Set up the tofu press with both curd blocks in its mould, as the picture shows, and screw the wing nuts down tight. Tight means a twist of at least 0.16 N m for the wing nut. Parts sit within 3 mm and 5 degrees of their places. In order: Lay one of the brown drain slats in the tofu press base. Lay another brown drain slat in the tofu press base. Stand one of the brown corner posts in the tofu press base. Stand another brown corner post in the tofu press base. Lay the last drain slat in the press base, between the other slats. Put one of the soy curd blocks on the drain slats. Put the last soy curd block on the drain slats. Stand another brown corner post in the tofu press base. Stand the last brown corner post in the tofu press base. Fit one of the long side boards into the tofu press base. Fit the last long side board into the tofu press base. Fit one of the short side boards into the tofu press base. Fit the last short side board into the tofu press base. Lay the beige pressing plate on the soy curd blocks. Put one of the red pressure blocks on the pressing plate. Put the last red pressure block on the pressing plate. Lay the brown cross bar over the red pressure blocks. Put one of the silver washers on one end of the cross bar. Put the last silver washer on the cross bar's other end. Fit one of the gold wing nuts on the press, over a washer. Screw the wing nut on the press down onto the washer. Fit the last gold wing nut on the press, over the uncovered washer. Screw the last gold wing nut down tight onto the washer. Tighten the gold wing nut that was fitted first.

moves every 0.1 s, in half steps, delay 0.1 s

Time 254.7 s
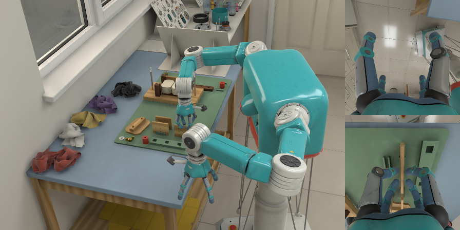C534 R498783642500600500410500456029t500479623i520500623m500521623r479500622e514733713 L505750507500600500446500584126t500573623i573500623m500427623r427500623e565701467

R502506501
R502504501
hold
hold
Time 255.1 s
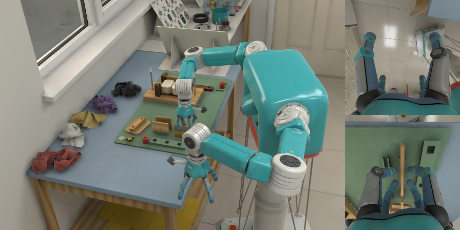C534 R498785642500600500410500456031t500478623i522500623m500522623r477500623e514734713 L505750507500600500446500584126t500573623i573500623m500427623r427500623e565701467

hold
Rt500504500i495500500m500495500r505500500
hold
Rt500505500i495500500m500494500
Rt500505500i495500500m500494500r505500500
Rt500504500i495500500m500494500r505500500
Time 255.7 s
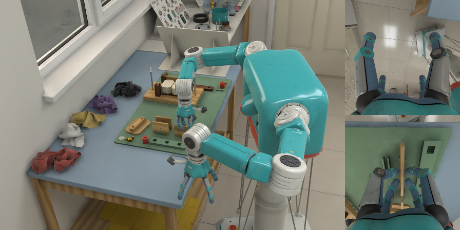C534 R498785642500600500410500456020t500483623i517500623m500517624r482500623e514734713 L505750507500600500446500584126t500573623i573500623m500427623r427500623e565701467

Rt500505500i495500500m500494500r505500500
Rt500505500i494500500m500494500r505500500
Rt500501500i494500500m500498499r505500500
Rt500503498i494500497m500493496r506500497
Rt500509495i486500492m500485491r514500492
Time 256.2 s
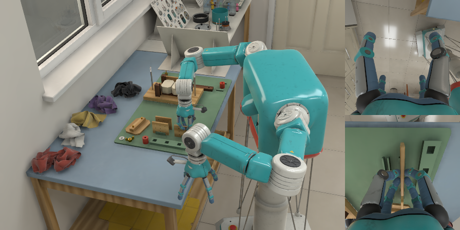C534 R498785642500600500410500456013t500486624i513500625m500513624r486500624e514734713 L505750507500600500446500584126t500573623i573500623m500427623r427500623e565701467

Rt500515491i479500485m500478486r521500486
Rt500515491i479500486m500478486r521500486
hold
hold
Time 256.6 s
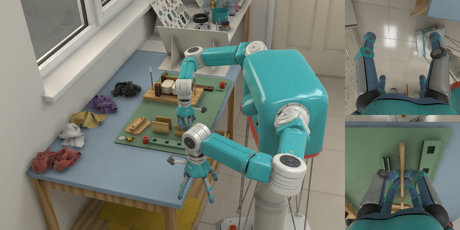C534 R498785642500600500410500456009t500488622i510500622m500511623r488500622e514734713 L505750507500600500446500584126t500573623i573500623m500427623r427500623e565701467

hold
hold
R502484501
R504468502
R504448502
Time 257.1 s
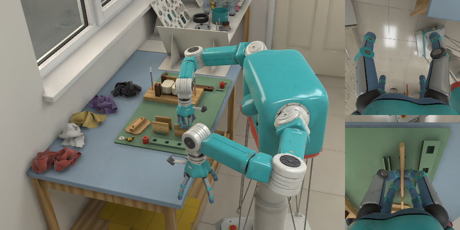C534 R498782642500600500410500456009t500488622i510500622m500511623r488500622e514732713 L505750507500600500446500584126t500573623i573500623m500427623r427500623e565701467

R503436499
R502426501
R502422505
R499428523
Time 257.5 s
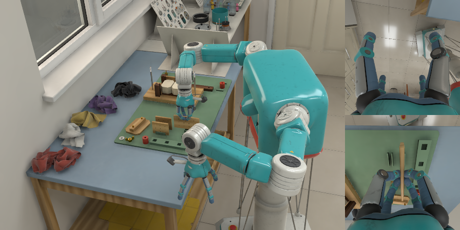C534 R499767643500600500410500456009t500488622i510500622m500511623r488500622e512724713 L505750507500600500446500584126t500573623i573500623m500427623r427500623e565701467

R494442543
R489462561
R486480572499502497500
R484488578
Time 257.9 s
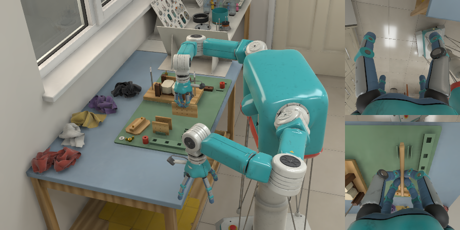C534 R496759655501600499410501457009t500488622i510500622m500510623r488500622e517719723 L505750507500600500446500584126t500573623i573500623m500427623r427500623e565701467

R481490579
R480490576501500498500
R479490574
R481488574499502497500
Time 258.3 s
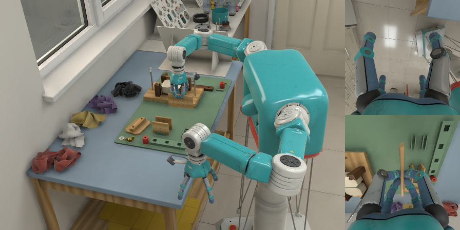C534 R492758672502600499410502457009t500488622i510500622m500510623r488500622e526717734 L505750507500600500446500584126t500573623i573500623m500427623r427500623e565701467

R482486575499502497500
R484486578
R484486578501500498500
R482488575501502498500
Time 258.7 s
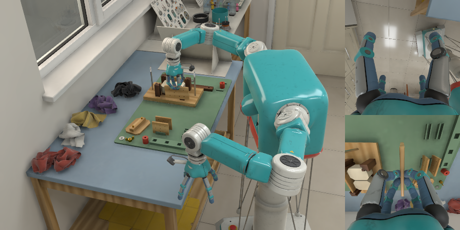C534 R488755688504600498410503458009t500488622i510500622m500510623r488500622e535714741 L505750507500600500446500584126t500573623i573500623m500427623r427500623e565701467

R481488573501502498500e526482520
R481490573i480499487m499480487
R482488575499500497500
R484490576
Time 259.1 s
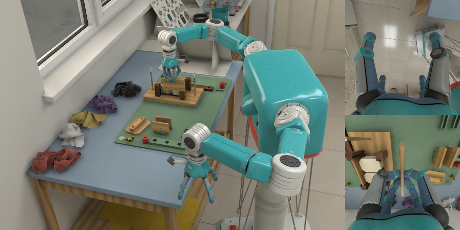C534 R483754705506600498409505458009t500488622i510500622m500510622r488500622e540711745 L505750507500600500446500584126t500573623i573500623m500427623r427500623e565701467

R483488573
R485490570
R489492561
R491502542
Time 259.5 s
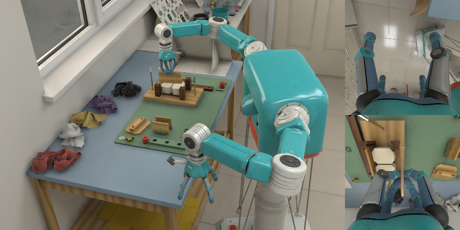C534 R480753720506600498409505458009t500488622i510500622m500510622r488500622e543710747 L505750507500600500446500584126t500573623i573500623m500427623r427500623e565701467

R492512523
R496514509m499480487
R501510503i480499486m499480487r521499486
R504508502i480499486m499480487r521499486
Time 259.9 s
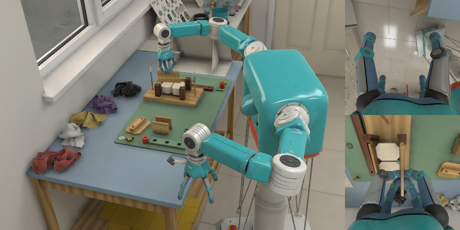C534 R479756723506600498409505458009t500488622i510500622m500510622r488500622e544711747 L505750507500600500446500584126t500573623i573500623m500427623r427500623e565701467

R502508501i480499487m499480488r521499487
R502506501i480499487m499480488r521499487
R502502501i480499487m499480488r521499487
R502500501i480499487m499480488r521499486
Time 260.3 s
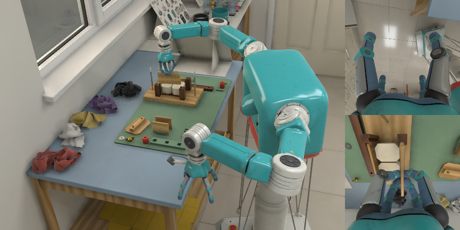C534 R479758723506600498409505458009t500488622i510500622m500510623r488500622e544712747 L505750507500600500446500584126t500573623i573500623m500427623r427500623e565701467

R500500500i480499487m499480488r521499486
Ri480499487m499480488r521499486
Ri480499487m499480488r521499486
Ri480499487m498480488r521499486
Ri480499487m498480488r521499486
Ri480499487m498480488r521499486
Ri480499487m498480488r521499486
Ri480499487m498480488r521499486
R502498501i480499487m498480488r521499486
Ri480499487m498480488r521499486
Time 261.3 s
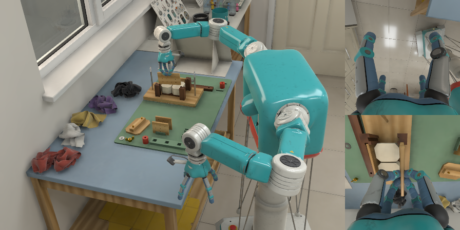C534 R479758723506600498409505458009t500488622i510500622m500510623r488500622e544712747 L505750507500600500446500584126t500573623i573500623m500427623r427500623e565701467

R500498500i480499487m498480488r521499486
R500498500i480499487m498480488r521499486
R500500500i480499487m498480488r521499486
R501500498i480499487m498480488r521499486
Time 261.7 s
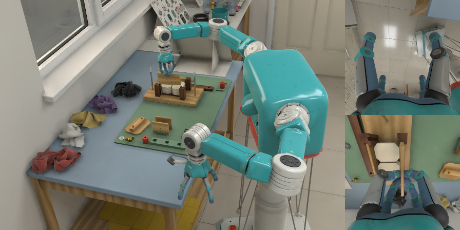C534 R478759723506600498409505458009t500488622i510500622m500510623r488500622e544713747 L505750507500600500446500584126t500573623i573500623m500427623r427500623e565701467

R501498498i480499487m498480488r521499486
Ri480499487m498480488r521499486
Ri480499487m498480488r521499486
Ri480499487m498480488r521499486
Ri480499487m498480488r521499486
Ri480499487m498480488r521499486
Ri480499487m498480488r521499486
R502498501i480499487m498480488r521499486
R501500503i480499487m498480488r521499486
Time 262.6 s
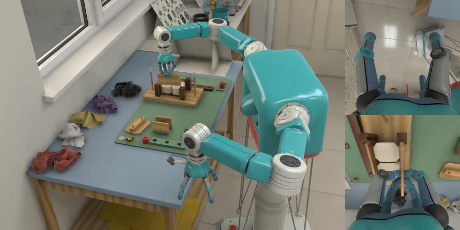C534 R478759723506600498409505458009t500488622i510500622m500510623r488500622e543713747 L505750507500600500446500584126t500573623i573500623m500427623r427500623e565701467

R501502503i480499487m498480488r521499486
Ri480499487m498480488r521499486
R501500498i480499487m498480488r521499486
R500500500i480499487m498480488r521499486
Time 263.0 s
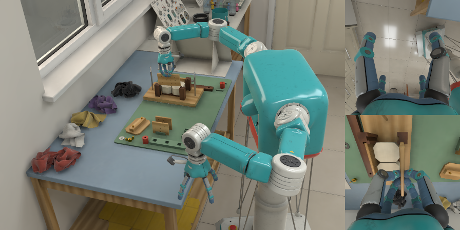C534 R478760723506600498409505458009t500488622i510500622m500510623r488500622e543713747 L505750507500600500446500584126t500573623i573500623m500427623r427500623e565701467

R502500501i480499487m498480488r521499486
R501500503i480498487m498480488r521499486
R501498503499502502500t499513492i480498487m498480488r521498486
R500498500t499513492i480498487m498480488r521498486
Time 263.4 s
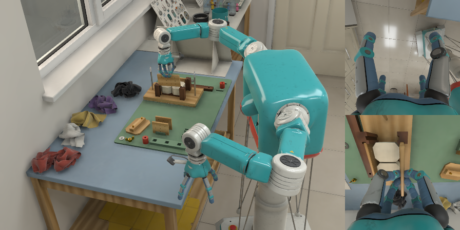C534 R478761724506600498409504459009t500488622i510500622m500510623r488500622e544713747 L505750507500600500446500584126t500573623i573500623m500427623r427500623e565701467

Rt499513492i480498487m498480488r521498486
Rt499513492i480498487m497480488r521498486
R502496501t499513492i480498487m497480488r521498486
Rt499513492i480498487m497480488r521498486
Ri480498487m497480488r521498486
Ri480498487m497480488r521498486
Ri480498487m497480488r521498486
Ri480498487m497480488r521498486
Ri480498487m497480488r521498486
Ri480498487m497480488r521498486
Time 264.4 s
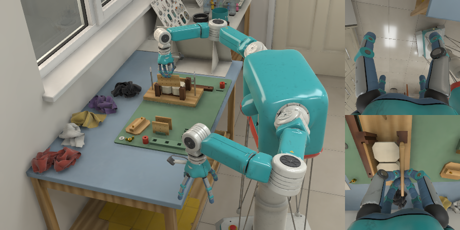C534 R478761724506600498409504459008t500488622i510500622m500510623r488500622e544713747 L505750507500600500446500584126t500573623i573500623m500427623r427500623e565701467

R500498500i480498487m497480488r521498486
Ri480498487m497480488r521498486
Ri480498487m497480488r521498486
R503498499i480498487m497481488r521498486
Ri481498487m497481488r521498486
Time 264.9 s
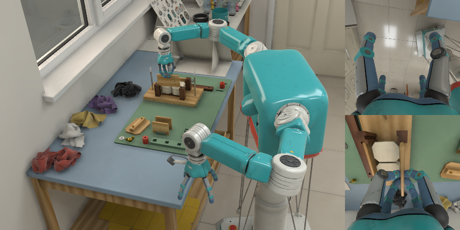C534 R478762724506600498409504459008t500488622i510500622m500510623r488500622e544714747 L505750507500600500446500584126t500573623i573500623m500427623r427500623e565701467

Ri481498487m497481488r521498486
Rt499513492i481498487m497481488r521498485
Rt499513492i481498487m497481488r521498485
Rt499513492i481498487m497481488r521498485
Rt499513493i481498487m497481488r521498486
R502498501t499513493i481498487m497481488r521498486
R502500501t499513492i481498487m497481488r521498486
R502502501t499513492i481498487m497481488r521498486
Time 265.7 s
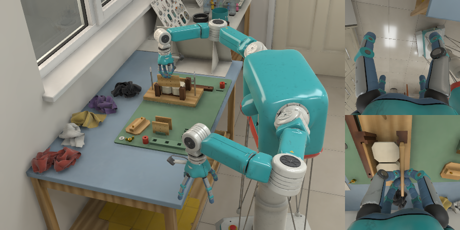C534 R478762724506600498409504459009t500488622i510500622m500510623r488500622e544714747 L505750507500600500446500584126t500573623i573500623m500427623r427500623e565701467

R502502501t499513492i481498487m497481488r521498486
R503502499501500503500t499513492i481498487m497481488r521498486
R503500499t499513492i481498487m497481488r521498485
R504500500500500504500t499513492i481498487m497481488r521498485
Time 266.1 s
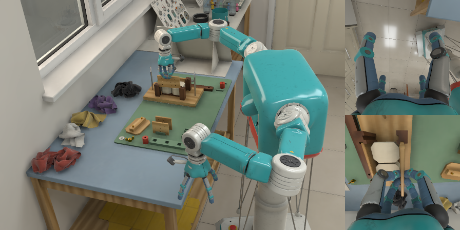C534 R478763724505600498409503459008t500489622i510500622m500510623r488500622e544714748 L505750507500600500446500584126t500573623i573500623m500427623r427500623e565701467

R505500498500500504500t499513492i481498487m497481488r521498485
R505500498503500503500t499513492i481498487m497481488r521498486
R503500499503500503500t499513492i481498487m497481488r521498486
R503500499500500504500t499513493i481498488m497481489r521498486
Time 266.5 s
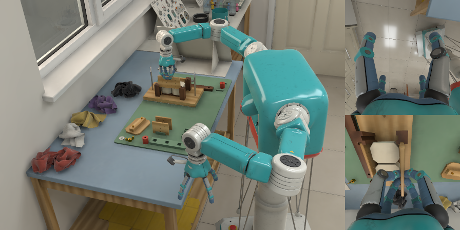C534 R479764723502600499409501459008t500489622i510500622m500510623r488500622e546714749 L505750507500600500446500584126t500573623i573500623m500427623r427500623e565701467

R504500500500500504500t499513493i481498488m497481489r521498486
R504500500t499513493i481498488m497481489r521498486
R503500499503498503500t499513492i481498488m497481488r521498486
R503500499t499513492i481498488m497481488r521498486
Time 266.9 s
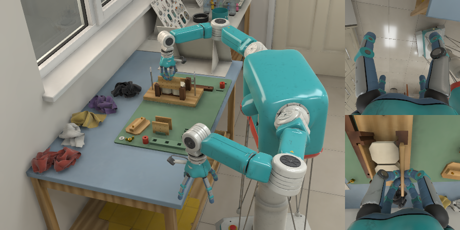C534 R479765723499600500409499458008t500488622i510500622m500510623r488500622e547714749 L505750507500600500446500584126t500573623i573500623m500427623r427500623e565701467

Rt499513492i481498488m497481488r521498486
Rt499513492i481498488m497481488r521498486
Rt499513492i481498488m497481488r521498486
Rt499513492i481498488m497481488r521498486
Rt499513492i481498488m497481488r521498486
